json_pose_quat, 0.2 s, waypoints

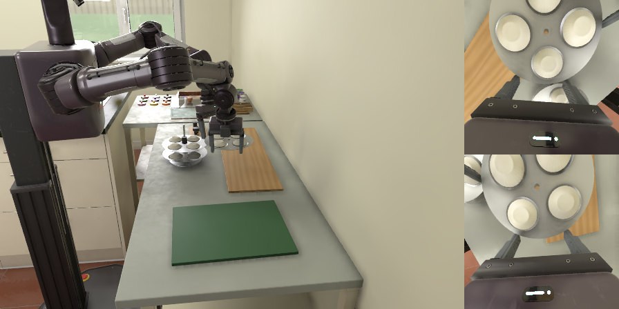R 543 -113 991, 7 16 -98, 93 -37 1, 91. L 538 57 990, 8 -16 -98, -91 -42 -1, 90. Base. Camera 236 -1154 1474, 27 87 -42, 96 -29 1
{"right": {"position": [0.543, -0.113, 0.991], "rotation": [0.046, -0.823, -0.561, -0.075], "gripper": 0.091}, "left": {"position": [0.538, 0.057, 0.990], "rotation": [0.047, 0.839, -0.537, 0.079], "gripper": 0.090}, "base": [0.000, 0.000, 0.000]}

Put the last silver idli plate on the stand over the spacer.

{"right": {"position": [0.512, -0.075, 1.020], "rotation": [0.054, -0.817, -0.569, -0.078], "gripper": 0.090}, "left": {"position": [0.507, 0.085, 1.020], "rotation": [0.054, 0.833, -0.544, 0.081], "gripper": 0.089}}
